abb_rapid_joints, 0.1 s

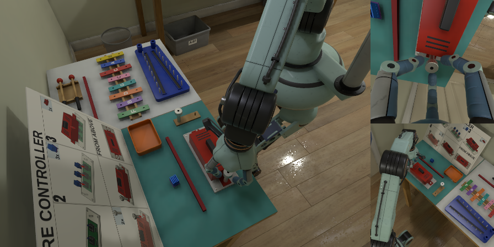R joints -41 30 89 -9 53 -125, 393 354 870, 0 0 -100, -99 17 0, 35, tips 0 -25 146, 22 13 147, -22 13 146. Torso joints 184. Camera 573 555 1420, -19 -56 -81, -94 33 -1
MoveAbsJ [-41.0,29.8,89.3,-8.6,53.1,-124.6], vmax, fine, tool0;
g_MoveTo 34.6;
Set_thumb [0.0,-25.0,146.3];
Set_index [22.2,12.8,146.9];
Set_middle [-21.8,12.8,146.2];
Set_torso [184.5];

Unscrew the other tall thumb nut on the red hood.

MoveAbsJ [-41.1,29.9,89.2,-8.6,53.1,-98.5], vmax, fine, tool0;
g_MoveTo 35.0;
Set_thumb [0.0,-25.7,146.4];
Set_index [22.3,13.0,146.8];
Set_middle [-22.1,13.1,146.3];
